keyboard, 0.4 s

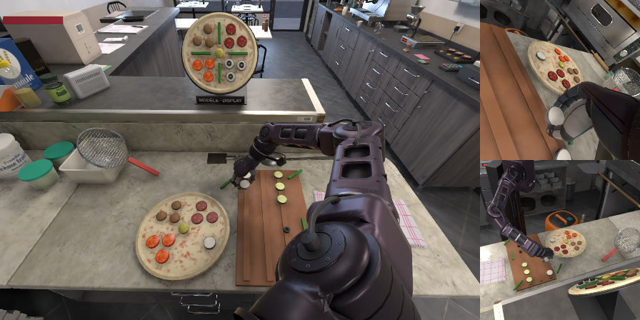R 15 565 456, 0 100 1, -91 0 -41, 31, tips 12 16 104, 20 59 106, 5 60 105, -8 34 49, -18 34 44. Base. Head -48 44. Camera 630, 0 70 71, 100 0 0

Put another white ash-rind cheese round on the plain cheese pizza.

> a18 s20 x15 ring 0 1 -1 little 0 1 -1
